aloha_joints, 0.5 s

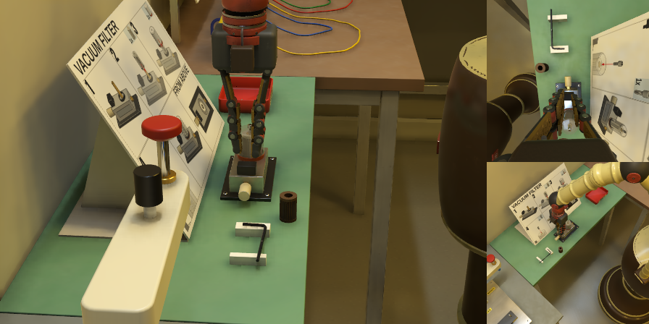R joints -43 21 28 91 0 41 -62, 456 392 96, -1 0 -100, 97 24 -1, 16. Torso joints 255. Camera 76 1458 616, 31 -84 -44, -94 -33 -1
[-0.743, 0.359, 0.484, 1.588, 0.004, 0.713, -1.076, 0.12, 0.255]

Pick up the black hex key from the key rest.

[-0.751, 0.365, 0.489, 1.585, 0.001, 0.698, -1.065, 0.12, 0.255]
